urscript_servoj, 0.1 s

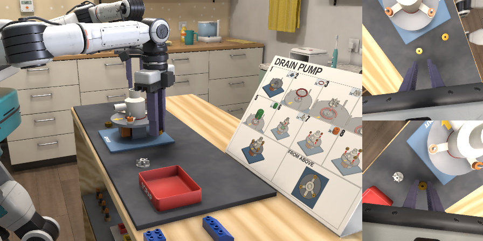R joints 102 20 -100 60 -77 91 -112, 588 -156 81, 1 0 -100, 49 87 0, 22. L joints 107 26 -94 80 -76 96 -36, 515 126 128, 0 0 -100, -100 0 0, 28. Torso joints 303. Camera 613 -1081 416, 4 95 -32, 100 -4 0
servoj([1.7878, 0.3525, -1.7389, 1.0484, -1.3526, 1.5884, -1.9504]) # right
rq_move(211) # right
servoj([1.8681, 0.4469, -1.6426, 1.3970, -1.3213, 1.6719, -0.6209]) # left
rq_move(199) # left
set_torso([0.303])

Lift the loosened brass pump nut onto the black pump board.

servoj([1.7555, 0.3524, -1.7560, 1.0478, -1.3652, 1.5494, -1.8056]) # right
rq_move(254) # right
servoj([1.8681, 0.4472, -1.6427, 1.3978, -1.3212, 1.6719, -0.6205]) # left
